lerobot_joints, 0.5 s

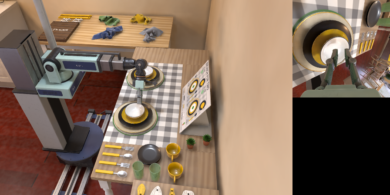R joints 3 92 52 54 -33 -90 -4, 614 -149 134, 0 -54 -84, 2 -84 54, 19. Torso joints 599. Camera 855 -1214 1181, -13 72 -68, 99 14 -4
{"j1.pos": 2.5, "j2.pos": 91.6, "j3.pos": 52.0, "j4.pos": 53.6, "j5.pos": -32.9, "j6.pos": -90.2, "j7.pos": -4.1, "grip.pos": 20, "t1.pos": 599.3}

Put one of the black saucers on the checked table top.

{"j1.pos": 10.5, "j2.pos": 87.8, "j3.pos": 99.7, "j4.pos": 101.2, "j5.pos": -41.2, "j6.pos": -86.7, "j7.pos": -1.7, "grip.pos": 20, "t1.pos": 599.3}
